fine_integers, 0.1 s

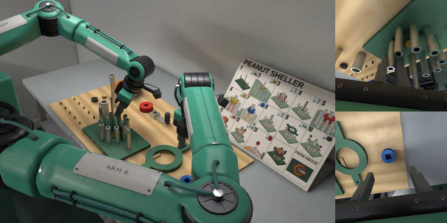R 483 -381 150, 0 0 -100, -17 -98 0, 70. L 531 -14 101, -19 40 -90, -90 -44 -1, 15. Camera -71 -777 723, 63 55 -54, 66 -75 1
48342,-38145,14977,-31267,2750,52,7004,53119,-1443,10090,-24149,14991,5572,1505

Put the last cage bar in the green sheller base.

48323,-38165,14976,-31272,2753,50,7003,53106,-1385,9887,-24197,15045,5638,1184
